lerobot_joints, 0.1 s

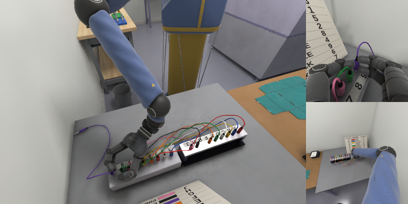R joints 84 17 -125 76 -62 -67 -83, 1033 -252 89, 79 -51 -34, -53 -85 4, 6, tips 0 -17 159, 15 11 160, -15 14 161. Torso joints 798. Base. Camera 1154 -40 652, -66 -17 -73, -19 98 -5
{"j1.pos": 84.5, "j2.pos": 17.4, "j3.pos": -124.9, "j4.pos": 75.6, "j5.pos": -61.8, "j6.pos": -66.5, "j7.pos": -83.2, "grip.pos": 4, "thumb_x.pos": 0.0, "thumb_y.pos": -16.7, "thumb_z.pos": 159.2, "index_x.pos": 15.2, "index_y.pos": 10.7, "index_z.pos": 159.8, "middle_x.pos": -15.2, "middle_y.pos": 13.7, "middle_z.pos": 161.2, "t1.pos": 797.9, "forward.pos": 0.0, "left.pos": 0.0, "turn_left.pos": 0.0}

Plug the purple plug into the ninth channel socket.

{"j1.pos": 83.8, "j2.pos": 17.2, "j3.pos": -124.5, "j4.pos": 75.6, "j5.pos": -63.2, "j6.pos": -67.6, "j7.pos": -82.3, "grip.pos": 0, "thumb_x.pos": 0.0, "thumb_y.pos": -9.6, "thumb_z.pos": 155.0, "index_x.pos": 15.2, "index_y.pos": 6.1, "index_z.pos": 157.2, "middle_x.pos": -15.2, "middle_y.pos": 6.8, "middle_z.pos": 157.7, "t1.pos": 797.8, "forward.pos": -0.1, "left.pos": 0.0, "turn_left.pos": 0.0}
